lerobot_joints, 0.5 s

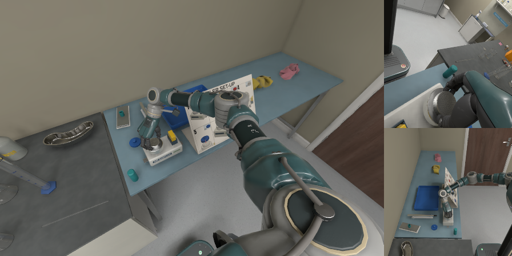R joints 70 31 -87 57 117 -78 -98, 572 -118 933, 0 -1 -100, -44 90 -1, 46, tips 14 14 124, 24 74 126, 6 75 126, -10 40 59, -21 40 53. Torso joints 815. Base. Camera 119 -44 1533, 55 -35 -76, -53 -85 0
{"j1.pos": 70.3, "j2.pos": 31.1, "j3.pos": -86.6, "j4.pos": 57.0, "j5.pos": 116.9, "j6.pos": -77.9, "j7.pos": -98.2, "grip.pos": 48, "thumb_x.pos": 14.2, "thumb_y.pos": 13.8, "thumb_z.pos": 124.3, "index_x.pos": 24.2, "index_y.pos": 73.8, "index_z.pos": 125.6, "middle_x.pos": 6.0, "middle_y.pos": 75.5, "middle_z.pos": 125.5, "ring_x.pos": -9.8, "ring_y.pos": 40.3, "ring_z.pos": 58.9, "little_x.pos": -21.3, "little_y.pos": 39.8, "little_z.pos": 53.5, "t1.pos": 815.0, "forward.pos": 0.0, "left.pos": 0.0, "turn_left.pos": 0.0}

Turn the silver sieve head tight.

{"j1.pos": 74.9, "j2.pos": 46.5, "j3.pos": -99.7, "j4.pos": 84.3, "j5.pos": 104.5, "j6.pos": -35.9, "j7.pos": -37.9, "grip.pos": 32, "thumb_x.pos": 18.1, "thumb_y.pos": 44.5, "thumb_z.pos": 117.3, "index_x.pos": 21.6, "index_y.pos": 54.5, "index_z.pos": 120.6, "middle_x.pos": 5.2, "middle_y.pos": 57.0, "middle_z.pos": 120.1, "ring_x.pos": -9.8, "ring_y.pos": 41.8, "ring_z.pos": 56.0, "little_x.pos": -21.5, "little_y.pos": 41.3, "little_z.pos": 50.7, "t1.pos": 816.1, "forward.pos": 0.0, "left.pos": 0.0, "turn_left.pos": 0.0}
